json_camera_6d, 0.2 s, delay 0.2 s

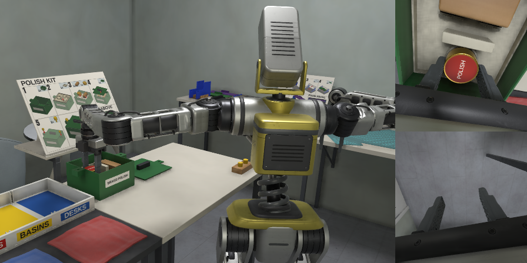R 527 65 1495, -5 96 27, -92 -15 37, 60. L -388 136 1380, -4 96 27, 82 18 -53, 54. Base. Camera 610, 4 -96 -27
{"right": {"position": [0.527, 0.065, 1.495], "rotation": [-0.396, 0.234, -0.888, -0.917, -0.149, 0.370], "gripper": 0.060}, "left": {"position": [-0.388, 0.136, 1.380], "rotation": [0.564, -0.202, 0.801, 0.825, 0.185, -0.534], "gripper": 0.054}, "base": [0.000, 0.000, 0.000]}

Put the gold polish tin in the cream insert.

{"right": {"position": [0.527, 0.065, 1.495], "rotation": [-0.396, 0.234, -0.888, -0.917, -0.149, 0.370], "gripper": 0.060}, "left": {"position": [-0.388, 0.145, 1.382], "rotation": [0.564, -0.202, 0.801, 0.825, 0.185, -0.534], "gripper": 0.040}, "base": [0.000, 0.000, 0.000]}
